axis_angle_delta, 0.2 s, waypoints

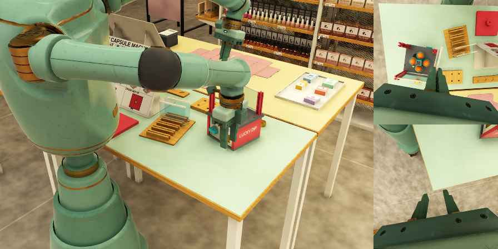R 507 -131 223, 0 0 -100, 61 80 0, 37. L 498 278 308, -20 -17 -97, -65 76 0, 3. Base. Camera 437 -1048 831, -5 85 -52, 100 5 0

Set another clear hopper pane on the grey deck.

right position: 0.0 0.0 0.0
left position: 0.9 -0.1 -0.5; rotation: -0.16 -0.13 0.98 2.2; gripper: 0.0
base: 0.0 0.0 0.0
